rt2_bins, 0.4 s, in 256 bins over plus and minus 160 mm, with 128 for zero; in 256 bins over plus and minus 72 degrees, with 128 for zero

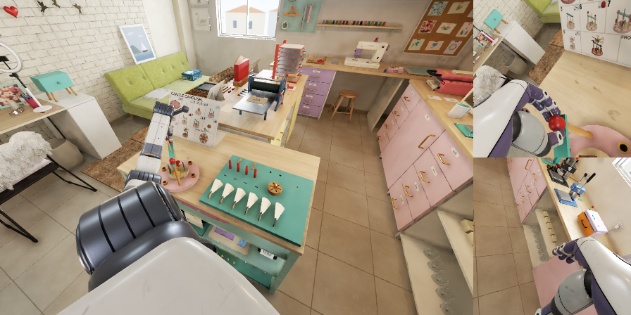R 515 -137 422, 0 0 -100, 96 -29 0, 96, tips 15 -12 123, 21 106 124, 4 106 125, -13 107 122, -28 104 102. L 290 842 200, 0 -1 -100, 2 -100 1, 18, tips 16 -30 124, 24 -64 125, 6 -62 125, -10 -40 65, -21 -40 58. Head 51 42. Camera 103 64 720, 47 58 -67, 77 -63 0

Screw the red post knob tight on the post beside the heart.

0 128 128 128 128 128 128 0 128 128 128 128 128 128 128 128 128 128 128 128 128 128 128 128 128 128 128 127 46 252 129 115 121 127 135 125 127 135 124 128 128 126 128 128 126 128 128
